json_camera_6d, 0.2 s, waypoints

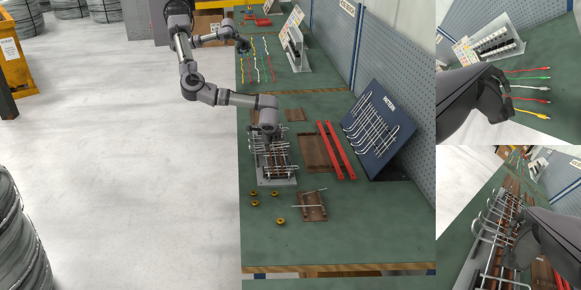R 216 13 1603, 8 85 53, 21 -53 82, 11, tips 15 26 109, 22 61 110, 5 45 63, -12 43 56, -28 40 51. L 163 -583 2378, 7 85 52, -80 36 -48, 2, tips 15 -34 108, 22 -59 109, 5 -43 74, -11 -40 66, -27 -38 60. Base. Camera 955, -7 -85 -52
{"right": {"position": [0.216, 0.013, 1.603], "rotation": [-0.974, -0.047, 0.221, 0.212, -0.531, 0.821], "gripper": 0.011, "thumb": [0.015, 0.026, 0.109], "index": [0.022, 0.061, 0.110], "middle": [0.005, 0.045, 0.063], "ring": [-0.012, 0.043, 0.056], "little": [-0.028, 0.040, 0.051]}, "left": {"position": [0.163, -0.583, 2.378], "rotation": [0.595, 0.383, -0.706, -0.800, 0.360, -0.479], "gripper": 0.002, "thumb": [0.015, -0.034, 0.108], "index": [0.022, -0.059, 0.109], "middle": [0.005, -0.043, 0.074], "ring": [-0.011, -0.040, 0.066], "little": [-0.027, -0.038, 0.060]}, "base": [0.000, 0.000, 0.000]}

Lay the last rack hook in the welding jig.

{"right": {"position": [0.214, 0.045, 1.615], "rotation": [-0.976, -0.046, 0.212, 0.204, -0.525, 0.826], "gripper": 0.000, "thumb": [0.017, 0.039, 0.104], "index": [0.021, 0.051, 0.105], "middle": [0.005, 0.045, 0.064], "ring": [-0.012, 0.043, 0.056], "little": [-0.028, 0.040, 0.051]}, "left": {"position": [0.163, -0.584, 2.379], "rotation": [0.596, 0.384, -0.705, -0.800, 0.361, -0.479], "gripper": 0.002, "thumb": [0.015, -0.034, 0.108], "index": [0.022, -0.059, 0.109], "middle": [0.005, -0.043, 0.074], "ring": [-0.011, -0.041, 0.065], "little": [-0.027, -0.038, 0.060]}, "base": [0.000, 0.000, 0.000]}
